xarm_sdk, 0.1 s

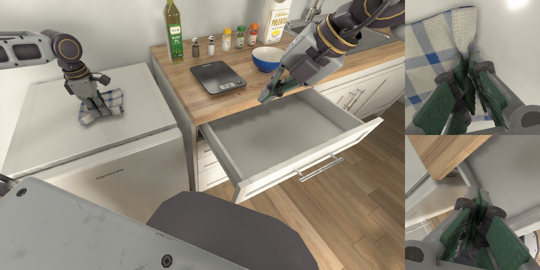R 477 0 304, 16 42 -89, -10 -89 -44, 0. L 421 551 124, 0 -1 -100, -75 -66 0, 6. Camera 98 30 553, 61 22 -76, 34 -94 0
right.set_servo_cartesian([476.6, 0.1, 303.7, -153.8, -5.6, -9.3])
right.set_gripper_position(0)
left.set_servo_cartesian([421.5, 551.2, 123.5, 179.9, -0.3, -48.4])
left.set_gripper_position(44)

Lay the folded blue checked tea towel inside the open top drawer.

right.set_servo_cartesian([481.4, -50.1, 290.3, -149.9, -4.3, -14.1])
right.set_gripper_position(3)
left.set_servo_cartesian([424.9, 551.4, 147.9, 179.8, -0.3, -48.4])
left.set_gripper_position(0)
